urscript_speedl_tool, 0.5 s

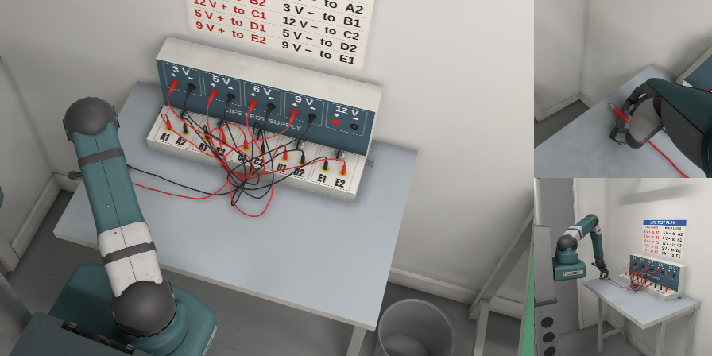R -435 1514 1013, -30 95 1, 4 0 100, 10, tips 18 29 106, 18 65 108, 6 44 74. Base. Camera 1517, 0 83 55, 100 0 0

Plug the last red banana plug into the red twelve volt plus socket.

speedl(in_tool([-0.008, 0.005, 0.019, 0.00, -0.01, 0.00]), a=5)
rq_move(252)
set_thumb([0.000, 0.011, -0.001])
set_index([0.002, -0.018, 0.000])
set_middle([0.000, 0.000, 0.000])
set_base([0.000, 0.000, 0.000])
